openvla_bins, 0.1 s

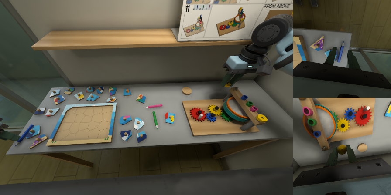R 355 -62 465, -1 62 79, -100 7 -6, 28. L -547 160 422, 0 62 78, -99 -8 6, 35. Base. Head -3 52. Camera 1238, 0 -62 -78

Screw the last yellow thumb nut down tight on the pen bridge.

143 126 127 127 128 129 5 128 128 128 128 128 128 81 128 128 128 128 128
